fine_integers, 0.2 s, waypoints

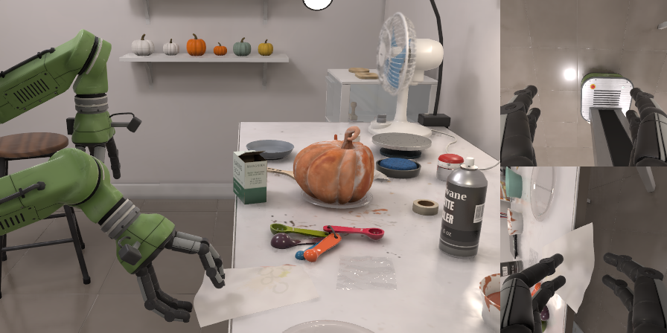R 549 -69 760, 71 -11 -69, -70 -14 -70, 56, tips 18 -36 147, 18 36 146, -18 35 146, -18 -36 147. L 329 208 836, 0 0 -100, 0 -100 0, 126, tips 18 74 147, 18 -74 147, -18 -74 147, -18 74 147. Camera 617 -774 1187, 1 95 -30, 100 -1 0
54946,-6858,76037,-18821,17175,-9108,5575,1842,-3587,14663,1842,3588,14608,-1842,3546,14637,-1842,-3576,14684,32865,20795,83587,-31407,13,15,12610,1842,7401,14657,1842,-7408,14653,-1842,-7408,14653,-1842,7408,14653

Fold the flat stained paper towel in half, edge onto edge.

56357,-6555,75350,-18762,17135,-9155,5566,1842,-3595,14660,1842,3617,14612,-1842,3574,14641,-1842,-3554,14614,32862,20798,83572,-31407,13,2,12610,1842,7401,14657,1842,-7408,14653,-1842,-7408,14653,-1842,7408,14653
